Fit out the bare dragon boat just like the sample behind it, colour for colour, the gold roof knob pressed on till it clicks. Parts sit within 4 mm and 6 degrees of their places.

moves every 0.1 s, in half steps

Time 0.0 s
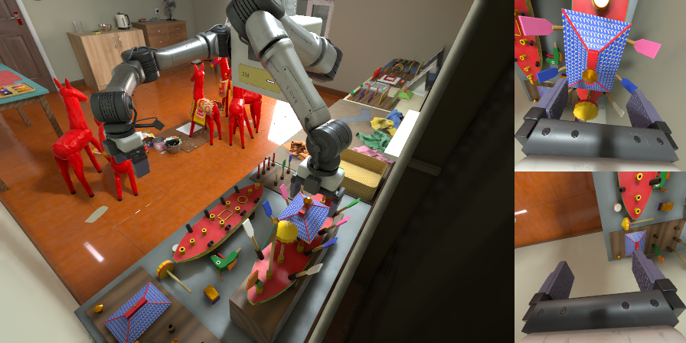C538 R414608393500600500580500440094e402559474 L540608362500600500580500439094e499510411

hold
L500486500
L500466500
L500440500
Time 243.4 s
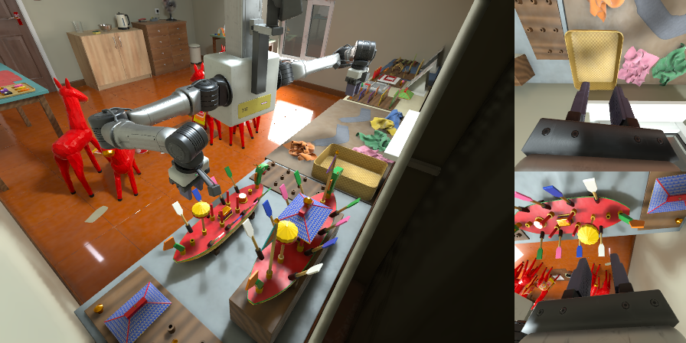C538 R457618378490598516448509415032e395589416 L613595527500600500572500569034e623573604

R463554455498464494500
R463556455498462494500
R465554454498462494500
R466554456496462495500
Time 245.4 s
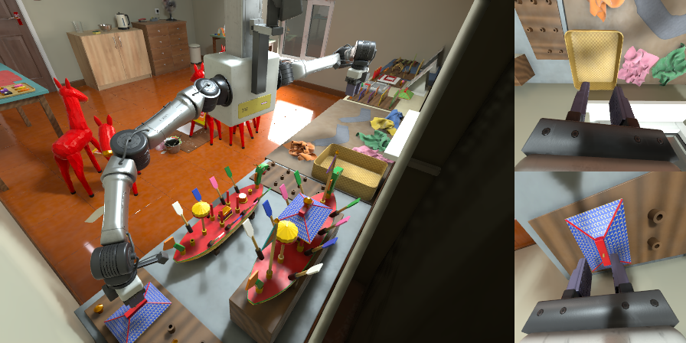C538 R420676331499600501574501433032e409605408 L613595527500600501572500569034e623573604

R495532491499482498500
R499518496497490499500
hold
hold
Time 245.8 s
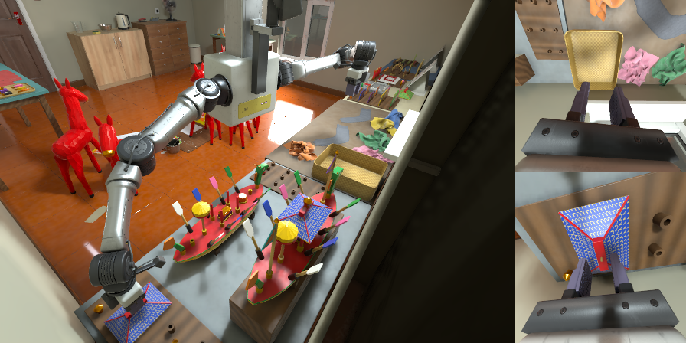C538 R420681330500600500580500440032e412608407 L613595527500600501572500569034e623573604

hold
R500502500
R500506500500498500500
hold
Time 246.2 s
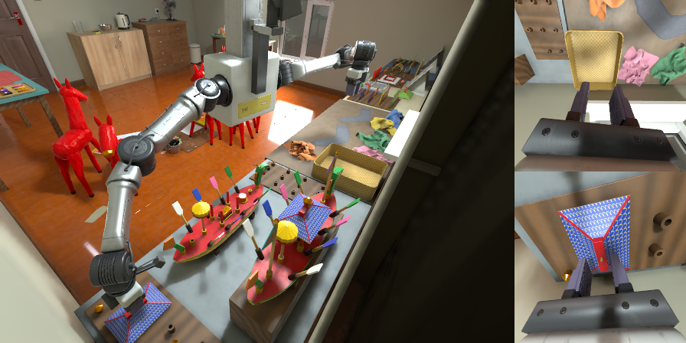C538 R420681330500600500580500440032e412608407 L613595527500600500572500569034e623573604

R500502500
hold
hold
R502518499
R504536501
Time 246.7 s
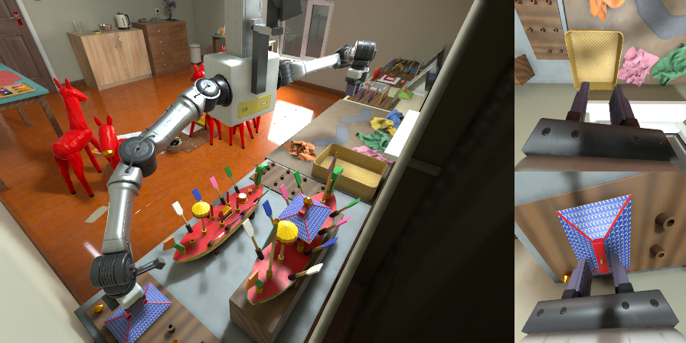C538 R419682330500600499580500440032e413609407 L613596527500600500572500569034e623573604

R506534500502498499500
R503520501
hold
hold
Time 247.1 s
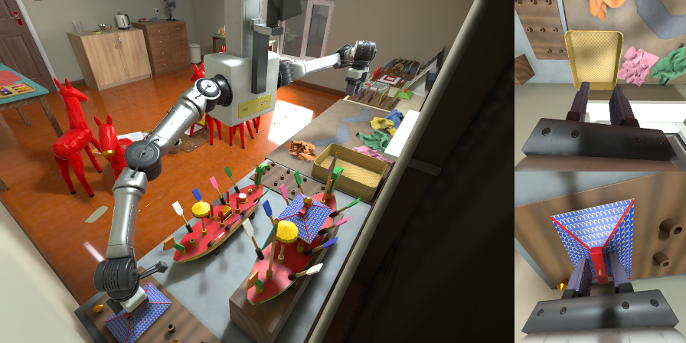C538 R420687330500600500581500441032e417612406 L613595527500600500572500569034e623573604

hold
R502500499
hold
R500500500500500500467
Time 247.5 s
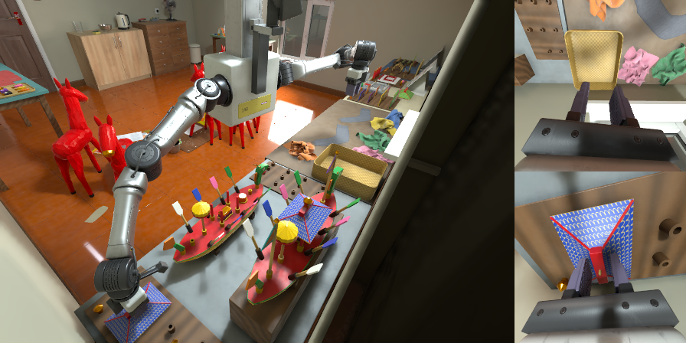C538 R420687330500600500581500441032e417612406 L613595527500600500572500569034e623573604

hold
hold
hold
hold
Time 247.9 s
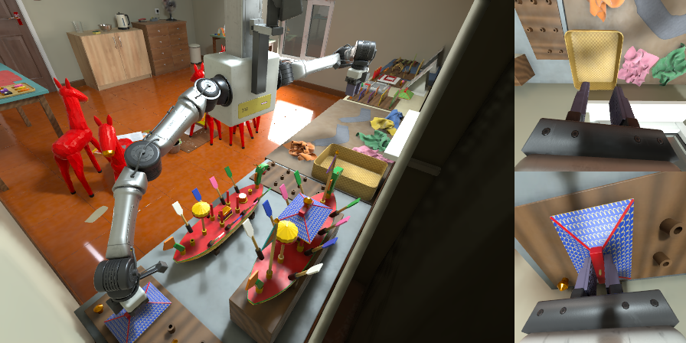C538 R420687330500600500581500441015e417612406 L613595527500600500572500569034e623573604

hold
R500496500
R500480500
R499460498
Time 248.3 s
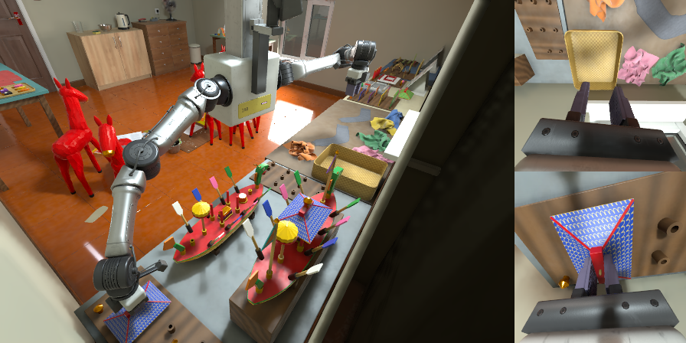C538 R420685330500600500581500441015e415611406 L613595527500600501572500569034e623574604

R499436498
R500416500
R500400500
R500392500
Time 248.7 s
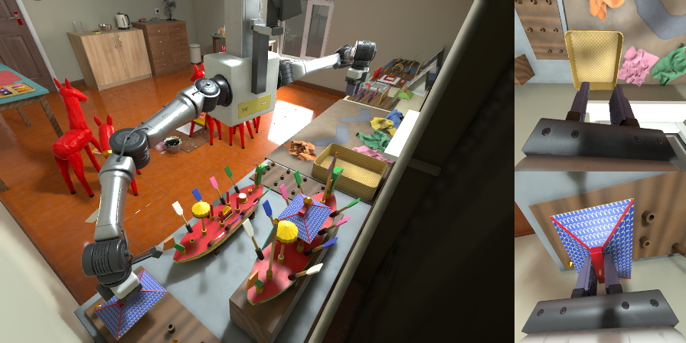C538 R420666330500600500581500441015e408602408 L613596527500600500572500569034e623574604

R500390500
R500388500
R501388502500500500500
R504390507
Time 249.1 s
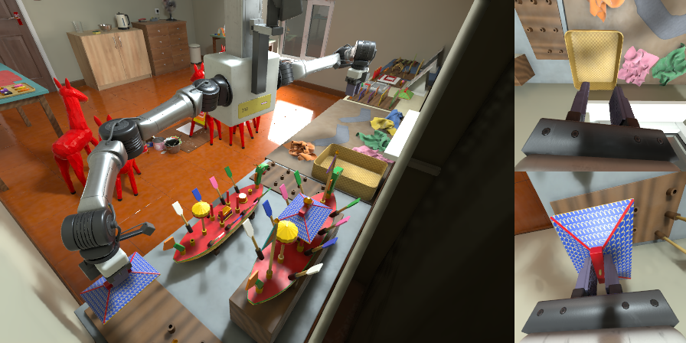C538 R420642330500600500581500441015e403595410 L613595527500600500572500569034e623574604

R518400524
R531412545
R546440567
R556468585
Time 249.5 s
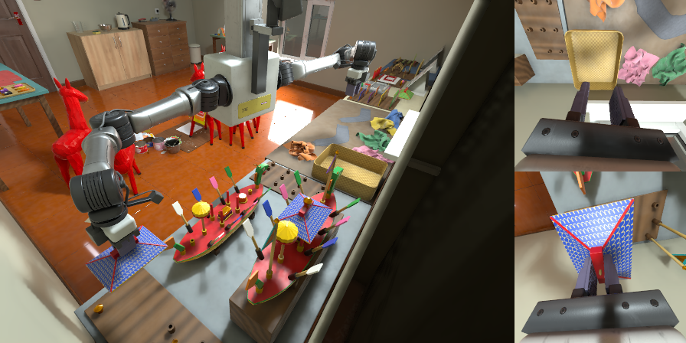C538 R426626339500600499581500441015e396590415 L613595527500600500572500569034e623573604

R563490594
R565498595
R566502593
R564504593
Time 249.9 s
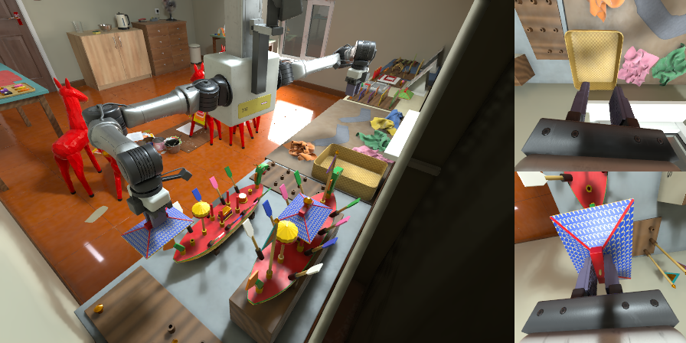C538 R440625361499600499581500441015e388588422 L613595527500600500572500569034e623573604

R565504595
R566502597e488502510
R568502596e494504502
R565502595e501502496
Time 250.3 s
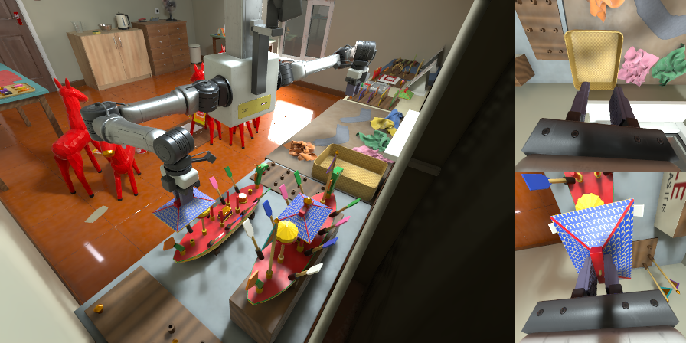C538 R454625381499600499581500441015e385588425 L613595527500600501572500569034e623574604

R565502595e506500492
R565504595e514504485
R567502594
R567504594
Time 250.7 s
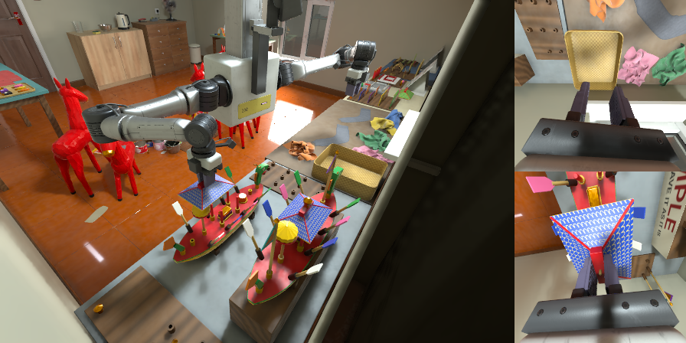C538 R467625401500600499581500441015e387588422 L613596527500600501572500569034e623574604

R561520590
R554540580
R534564550
R515578521
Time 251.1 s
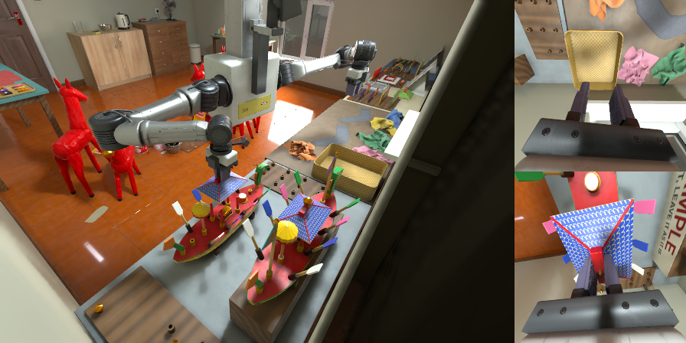C538 R476635414500600500581500441015e394591416 L613595527500600501572500569034e623574604

R502576506
R499562503
R500542500
R502528499
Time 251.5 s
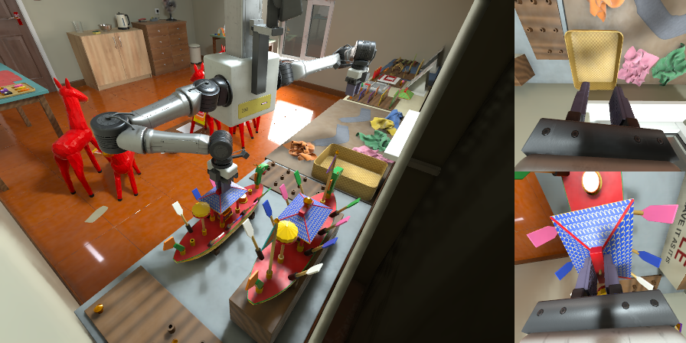C538 R476646415500600500581500441015e394593416 L613595527500600501572500569034e623574604

R500516500
R500508500
R500504500
hold
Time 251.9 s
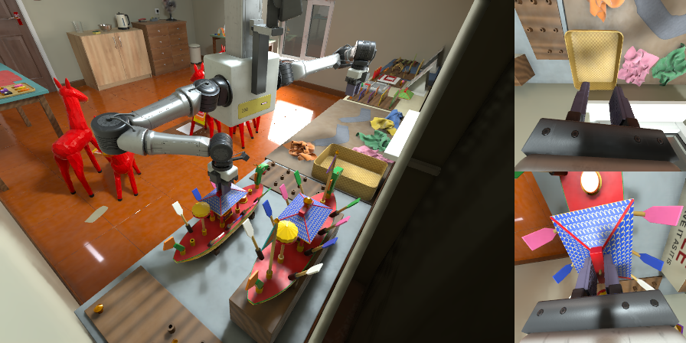C538 R476648415500600500581500441015e395594416 L613595527500600500572500569034e623574604

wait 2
R500502500
R501504502502500499500
R501506502
R500508500
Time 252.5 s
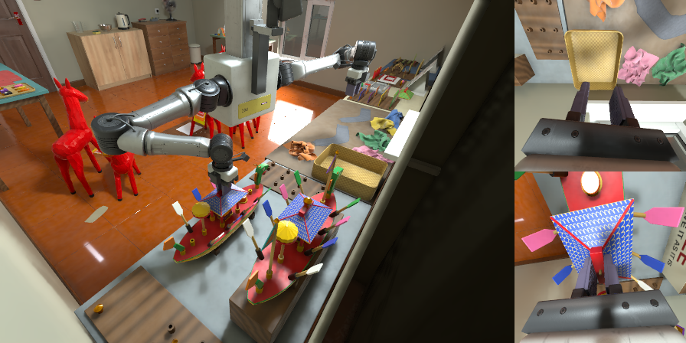C538 R476649415500600501581500441015e395594416 L613595527500600500572500569034e623574604

R500508500
R500508500
R500510500
R502510499
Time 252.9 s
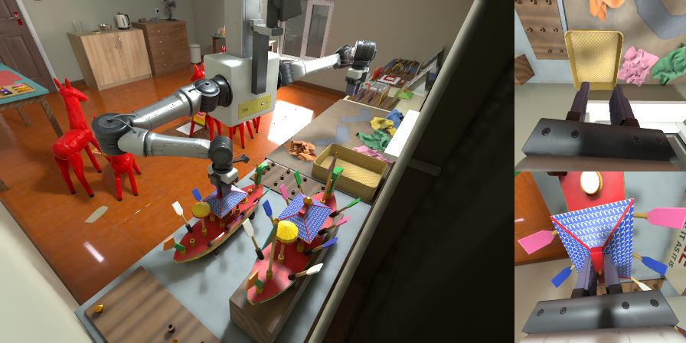C538 R476651415500600501581500441015e395594416 L613595527500600500572500569034e623574604

R502508499
hold
hold
R499502503500500500526
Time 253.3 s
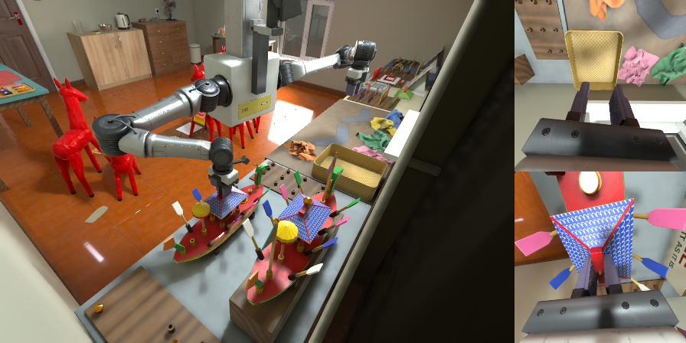C538 R476652415500600500581500441015e395594416 L613595527500600500572500569034e623574604

hold
hold
hold
hold
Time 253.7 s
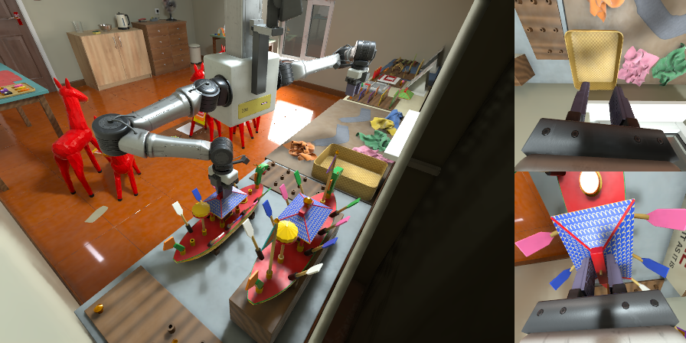C538 R476652415500600500581500441026e395594416 L613596527500600501572500569034e623574604

hold
hold
hold
R499498498
R499492498
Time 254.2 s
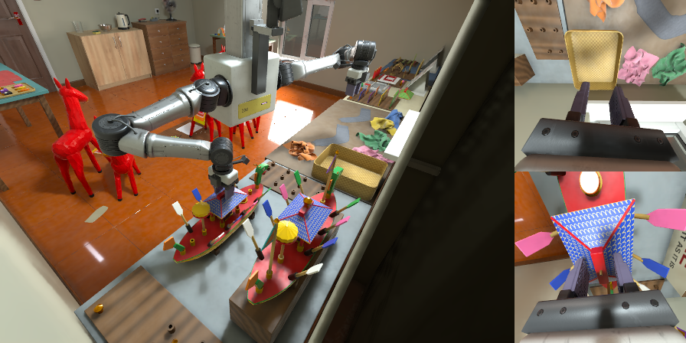C538 R476652415500600501581500441041e395594416 L613595527500600500572500569034e623574604

R500482500
R500474500
R497466499
R482456491499502503500
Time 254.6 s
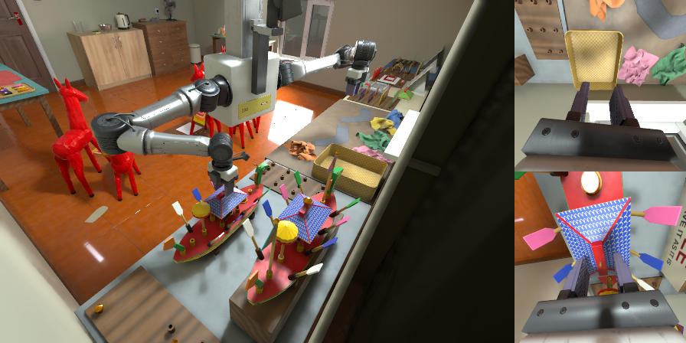C538 R476647415500600500581500441041e394593416 L613595527500600500572500569034e623574604

R461450481497504503500
R433460466497506505500
R413474456495506506500
R403482450494506506500e437482568 Le501500502
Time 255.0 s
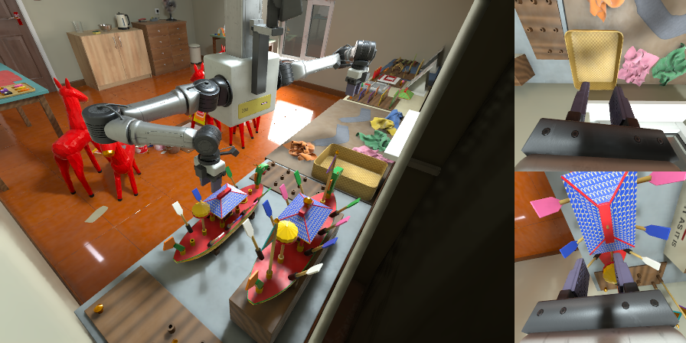C538 R463638408497600498578501438041e384588425 L613595527500600500572500569034e623574604

R401482451494506506500e444488568
R403482450495506506500e452490563
R403484450495506506500e460488559
R403488450494506506500e465490555
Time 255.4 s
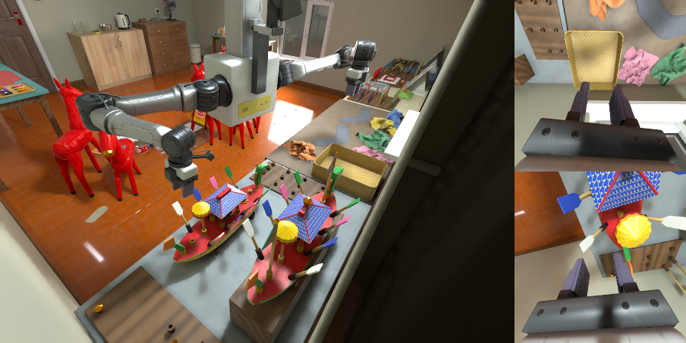C538 R442635397493600494575501434041e374586439 L613596527500600500572500569034e623574604

R406492447494506506500
R410506440494506506500
R417522434494506506500
R430540430494506506500
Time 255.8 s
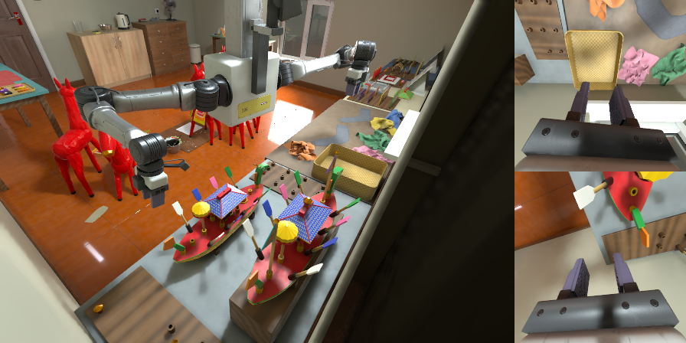C538 R425635387490599491573501432041e370583446 L613595527500600500572500569034e623574604

R442554428494506506500e511508480
R453564429494506506500e516514470
R459570427494506506500
R460572426494506506500
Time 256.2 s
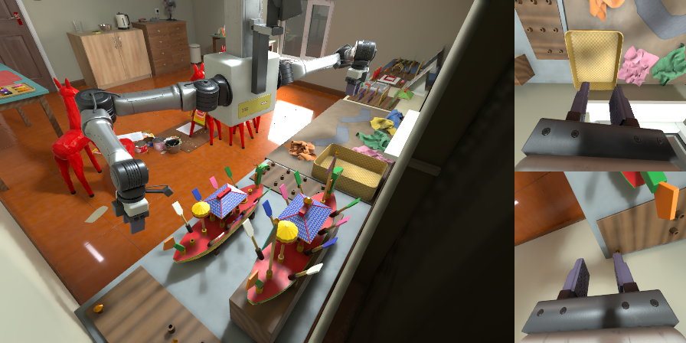C538 R412649369484598488569502428041e373585440 L613595527500600500572500569034e623573604

R461574428494504506500
R461574428492504507500
R463574428491506505500
R463574428493506504500
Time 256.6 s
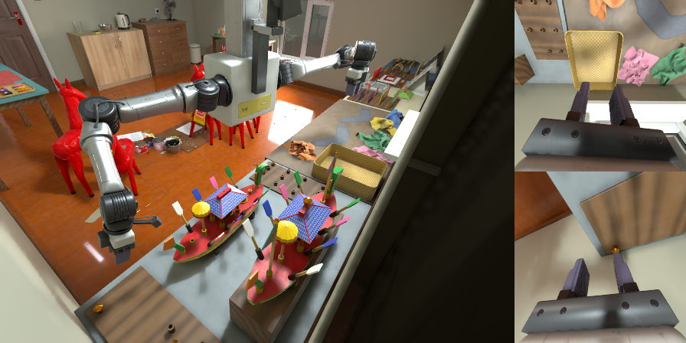C538 R403664354480597484566501425041e380588430 L613596527500600501572500569034e623574604

R462572426494506506500
R462572426494506506500
R466572431493506504500
R473564448493504504500
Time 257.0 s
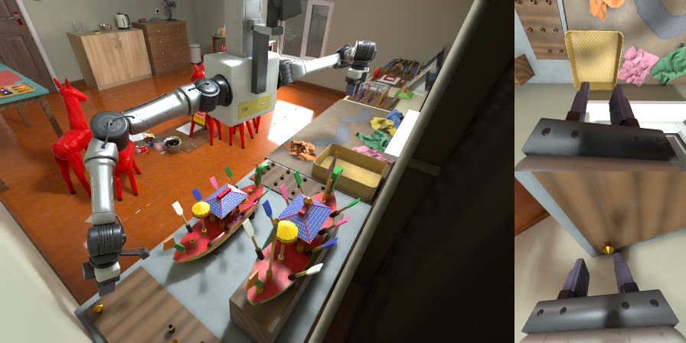C538 R395679339476595481563501422041e392596418 L613595527500600501572500569034e623574604

R481552466495502504500
R487536479497502503500
R493526485
R498516492
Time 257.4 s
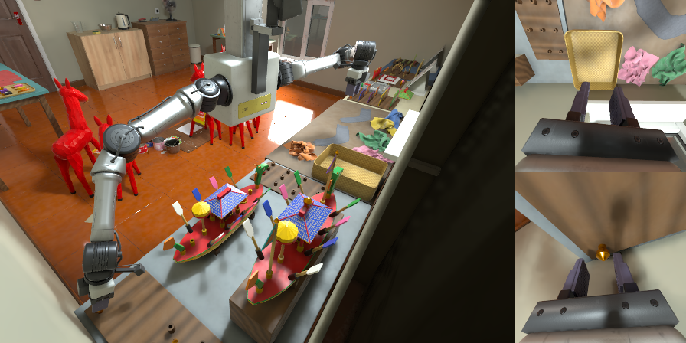C538 R391687334473594479561500421041e400602413 L613595527500600501572500569034e623574604

R501510496
hold
hold
hold
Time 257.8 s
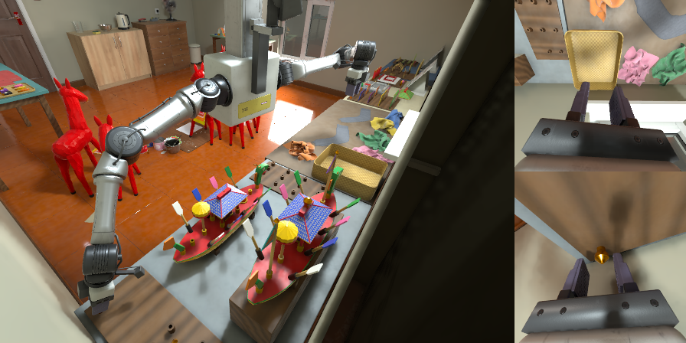C538 R391688333473594479561500421041e401603413 L613595527500600500572500569034e623574604

R498522492
R494540487
R497536490
R499518496
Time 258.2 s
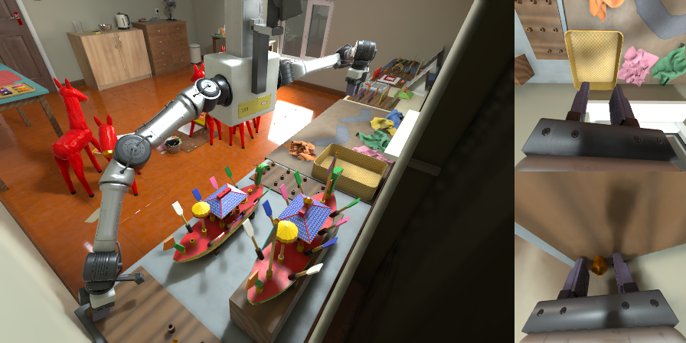C538 R390694331473594479561500421041e406608411 L613595527500600501572500569034e623574604

R496506499
hold
hold
R502500499
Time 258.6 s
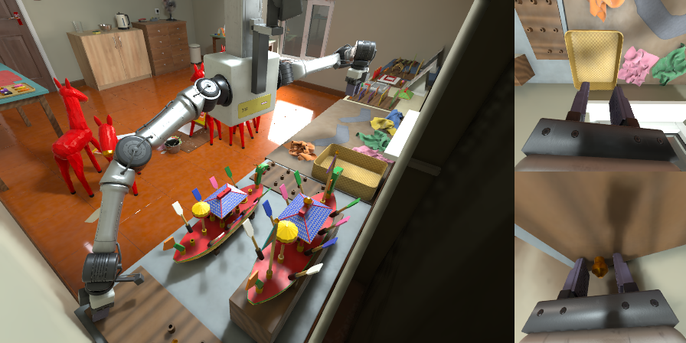C538 R390695331473594479561500421041e407609410 L613595527500600500572500569034e623574604

R500500500500500500460
hold
R500500500
hold
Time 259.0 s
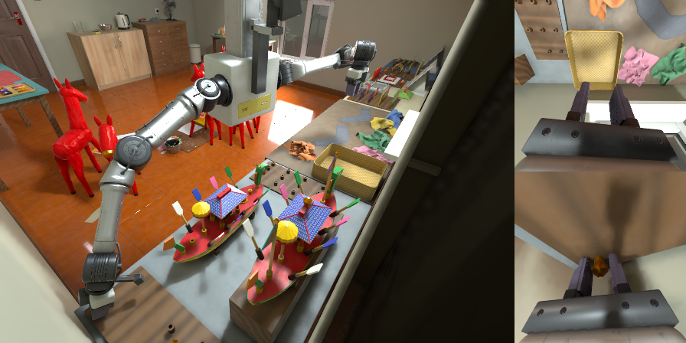C538 R390695331473594479561500421029e407609410 L613595527500600500572500569034e623574604

hold
hold
R500496500
R500480500
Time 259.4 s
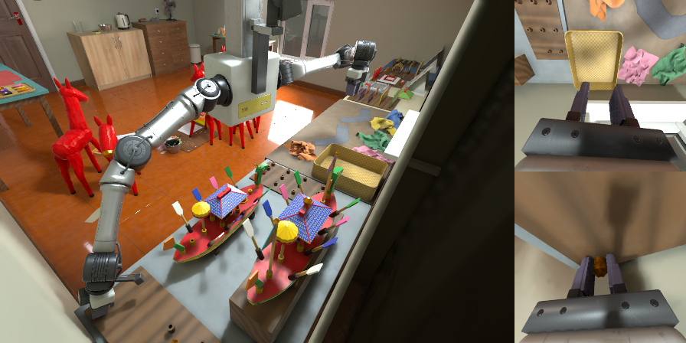C538 R390694331473594479561500421022e406609410 L613595527500600501572500569034e623574604

R500464500500504500500
R501456502500514500500
R502456508500524500500
R508458519500534500500
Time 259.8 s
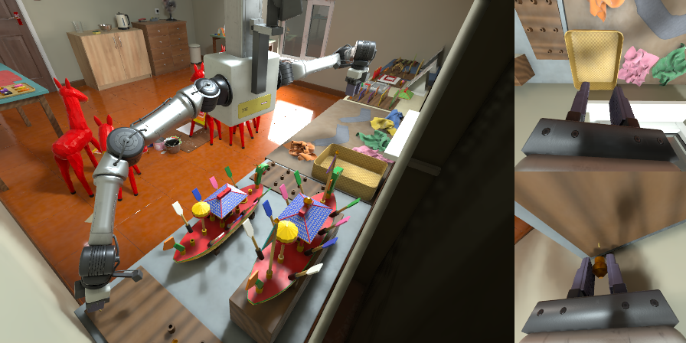C538 R390685332471594482551500414022e402603412 L613595527500600500572500569034e623574604

R513462527500538500500
R517466535500540500500
R521468540500540500500
R521468542500540500500
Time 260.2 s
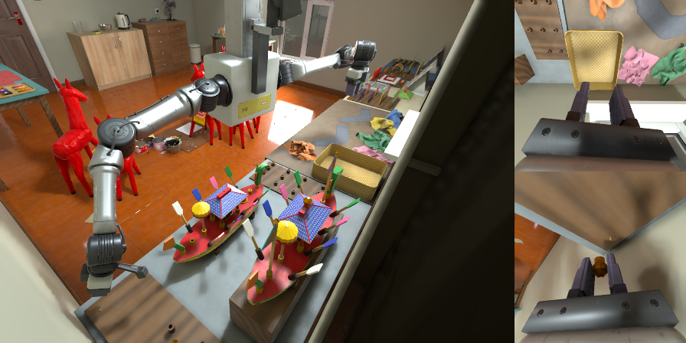C538 R394678340467594491524499403022e396598415 L613595527500600500572500569034e623574604

R521470540502538499500
R521470540502538499500
R521470540500540500500
R523468541500540500500
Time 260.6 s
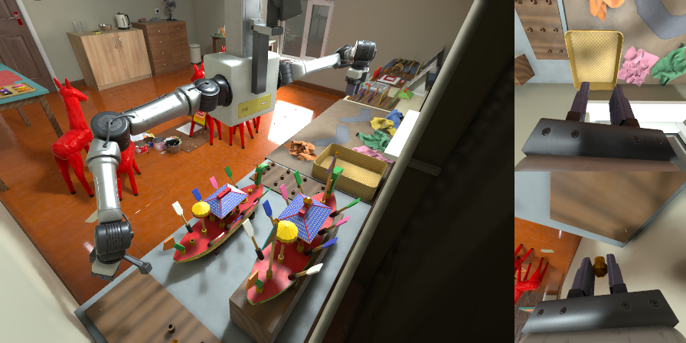C538 R398671348466594501495499400022e392594419 L613595527500600500572500569034e623574604

R521470542502540499500
R523470539502540499500
R523470539500540500500
R523470539500538500500
